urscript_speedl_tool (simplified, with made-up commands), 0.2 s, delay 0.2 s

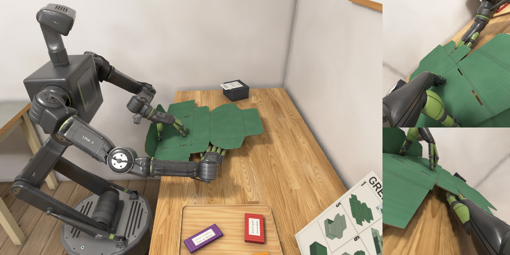R 45 778 863, 6 94 34, 18 -34 92, 30, tips 55 104 74, 27 143 97, 4 153 102, -18 145 97, -40 122 85. L -123 722 1037, 24 97 0, -97 24 6, 96, tips 15 13 123, 21 -106 124, 4 -106 126, -13 -107 122, -28 -104 102. Base. Camera 1543, -2 55 84, 100 5 0

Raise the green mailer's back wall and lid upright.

right: speedl(in_tool([0.002, 0.038, 0.013, 0.00, 0.03, -0.02]), a=5)
right: rq_move(175)
right: set_thumb([0.000, 0.000, 0.000])
right: set_index([0.000, 0.000, 0.000])
right: set_middle([0.000, 0.000, 0.000])
right: set_ring([0.000, 0.000, 0.000])
right: set_little([0.000, 0.000, 0.000])
left: speedl(in_tool([-0.002, 0.000, 0.000, 0.00, 0.00, 0.00]), a=5)
left: rq_move(0)
left: set_thumb([0.000, -0.006, 0.000])
left: set_index([0.000, 0.000, 0.000])
left: set_middle([0.004, -0.005, 0.000])
left: set_ring([0.000, 0.000, 0.000])
left: set_little([0.000, 0.000, 0.000])
set_base([0.000, 0.000, 0.00])
